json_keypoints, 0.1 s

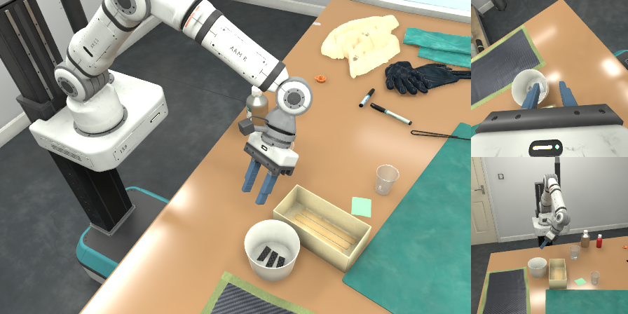R 653 -111 161, -13 -57 -81, -90 42 -15, 40. Camera 909 -559 832, -37 57 -73, 87 49 -7
{"arm": {"points": [668.6, -43.0, 258.2, 679.8, -123.3, 164.9, 626.2, -98.5, 156.2]}}

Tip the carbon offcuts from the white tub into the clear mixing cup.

{"arm": {"points": [674.0, -59.8, 225.0, 690.4, -143.6, 135.5, 634.0, -125.5, 128.1]}}
